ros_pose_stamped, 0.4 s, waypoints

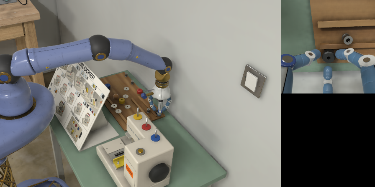R 624 -255 32, 0 0 -100, 71 70 0, 32, tips 0 -24 146, 21 12 146, -21 12 146. Base. Camera -289 -1026 1037, 57 56 -61, 72 -69 4
pose: {position: {x: 0.6242, y: -0.2545, z: 0.0318}, orientation: {x: -0.387, y: -0.922, z: 0.000, w: 0.002}}
gripper: {position: 0.0321}
thumb: {thumb_x: 0.0000, thumb_y: -0.0242, thumb_z: 0.1464}
index: {index_x: 0.0205, index_y: 0.0123, index_z: 0.1464}
middle: {middle_x: -0.0211, middle_y: 0.0116, middle_z: 0.1463}
base: {forward: 0.0000, left: 0.0000, turn_left: 0.000}

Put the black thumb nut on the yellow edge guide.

pose: {position: {x: 0.6241, y: -0.2551, z: 0.0299}, orientation: {x: -0.388, y: -0.922, z: 0.000, w: 0.001}}
gripper: {position: 0.0272}
thumb: {thumb_x: 0.0000, thumb_y: -0.0212, thumb_z: 0.1464}
index: {index_x: 0.0175, index_y: 0.0103, index_z: 0.1463}
middle: {middle_x: -0.0181, middle_y: 0.0101, middle_z: 0.1463}
